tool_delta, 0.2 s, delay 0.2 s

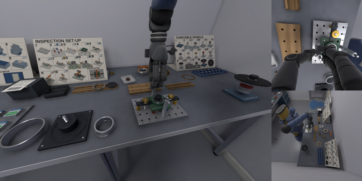R 86 217 374, 0 100 -10, 21 -10 -97, 1, tips 0 -12 176, 15 10 177, -15 12 178. Base. Head -3 34. Camera 316, 0 56 83, 100 0 0

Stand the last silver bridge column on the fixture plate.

R500500503500500500499t500506497i500497499m500494498 B500500500
